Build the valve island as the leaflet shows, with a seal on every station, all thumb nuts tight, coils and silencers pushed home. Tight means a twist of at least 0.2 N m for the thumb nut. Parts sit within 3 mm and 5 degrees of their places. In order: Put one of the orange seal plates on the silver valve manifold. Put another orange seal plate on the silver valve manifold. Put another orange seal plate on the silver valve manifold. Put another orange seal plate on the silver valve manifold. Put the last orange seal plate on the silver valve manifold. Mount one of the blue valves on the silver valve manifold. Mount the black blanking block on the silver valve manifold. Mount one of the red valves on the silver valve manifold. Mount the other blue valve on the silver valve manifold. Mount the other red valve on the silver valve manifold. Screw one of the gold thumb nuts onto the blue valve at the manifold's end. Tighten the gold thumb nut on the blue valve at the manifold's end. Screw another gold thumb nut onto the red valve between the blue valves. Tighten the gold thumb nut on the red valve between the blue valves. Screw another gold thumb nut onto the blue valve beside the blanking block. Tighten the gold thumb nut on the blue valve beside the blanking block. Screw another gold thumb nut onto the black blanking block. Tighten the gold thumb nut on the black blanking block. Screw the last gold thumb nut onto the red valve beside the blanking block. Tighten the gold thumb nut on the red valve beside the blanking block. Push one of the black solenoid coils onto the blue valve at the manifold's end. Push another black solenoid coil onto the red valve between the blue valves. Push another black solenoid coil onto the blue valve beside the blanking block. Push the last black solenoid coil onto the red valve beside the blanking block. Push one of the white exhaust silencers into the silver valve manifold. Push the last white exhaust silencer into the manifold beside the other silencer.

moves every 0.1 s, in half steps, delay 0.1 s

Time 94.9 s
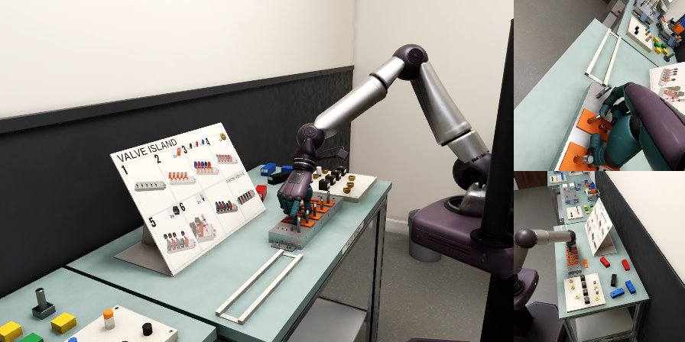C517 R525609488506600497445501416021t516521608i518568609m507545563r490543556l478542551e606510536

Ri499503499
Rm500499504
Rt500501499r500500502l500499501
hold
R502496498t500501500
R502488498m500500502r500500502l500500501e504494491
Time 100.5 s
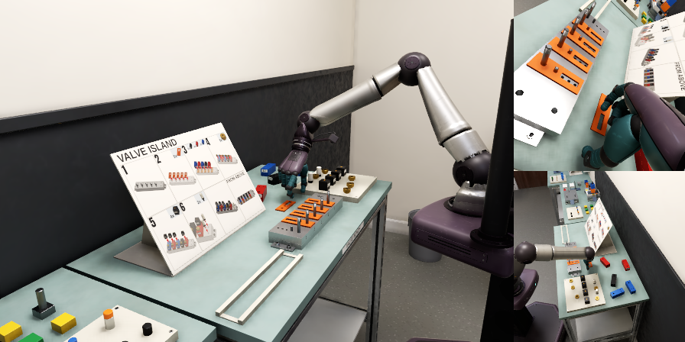C517 R527609544502600502438503422035t515511616i516578610m507543574r490541566l479539560e617514551

R479498482500600502500t500505493
R479498482500606502500t499500501i500498500
R479498482499604504500t500501499i500499500
R479498482499602504500
R481496484501592504500
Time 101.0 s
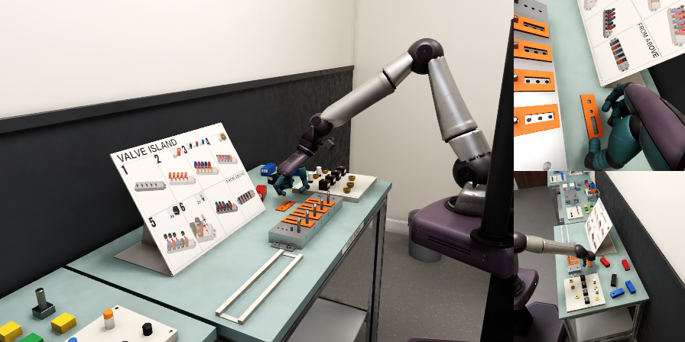C517 R523609541503600500403503478027t516517607i516575608m507543574r490541566l479539560e617504533

R483494484501582504500e468478375
R484494487501574504500e467486379
R486494487502570502500e467496381
R484496487502570502500e463504378
R486494487504564503500e467510389
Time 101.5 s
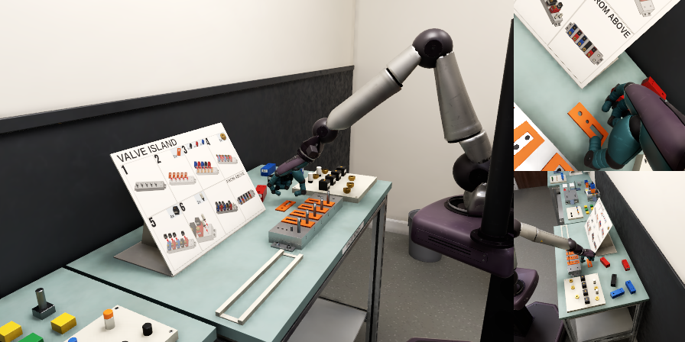C517 R519610538501600498405501532026t516518606i516575608m507543574r490541566l479539560e611502510

R490494490504548503500e475510413
R495494495504530501500
R498496498502516500500
R500498500
hold
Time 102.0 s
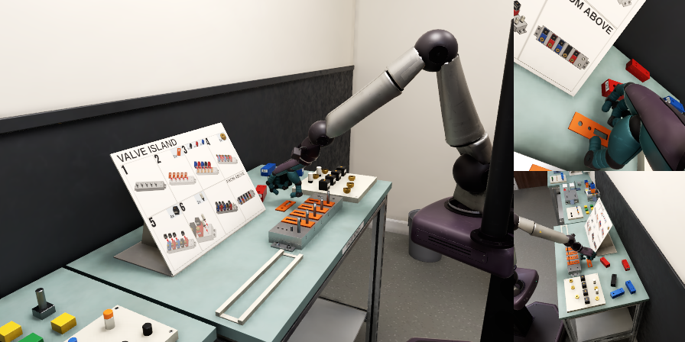C517 R517609536500600499417500556026t516518606i516575608m507543574r490541566l479539560e607503499

hold
hold
R502502498500492500500
R500508498500486500500
R500520498500486500500
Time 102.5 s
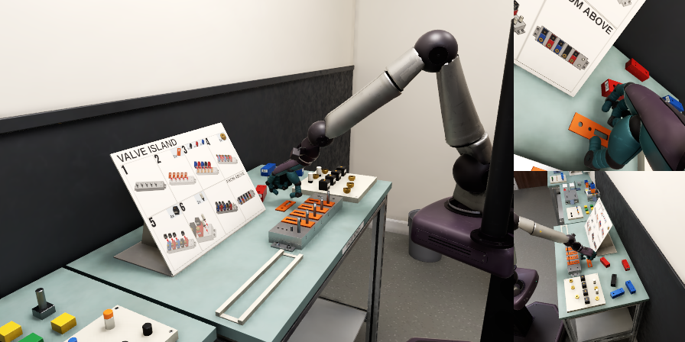C517 R517609536500600500417500556026t516518606i516575608m507543574r490541566l479539560e607503498

R500534500500488500500
R500544498
R502546498
R502536500
R504524501
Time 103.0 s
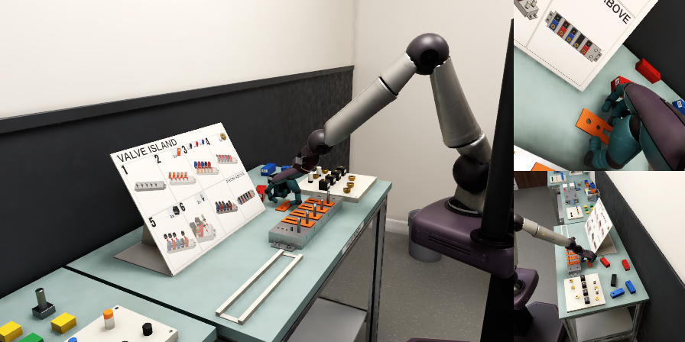C517 R517616536500600500413500550026t516518606i516575608m507543574r490541566l479539560e604505501

R502512500
hold
Ri500501500
Rt500504500i500496500
hold
hold
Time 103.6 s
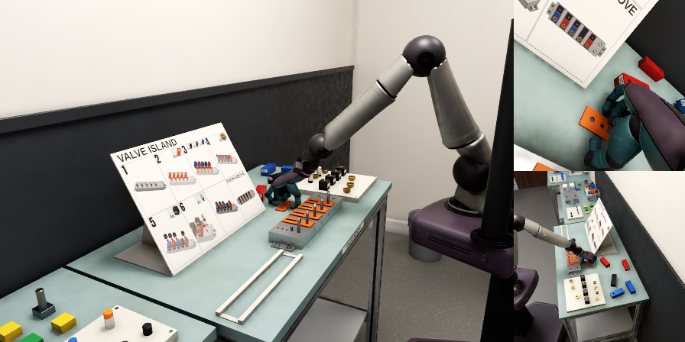C517 R517619536500600500413500550025t516519606i516575607m507543574r490541566l479539560e601506501

Rt500502500i500496501
Ri500496501
Rt500501500i500496501
Rt501503500i501496500
Rt501504500i501496500
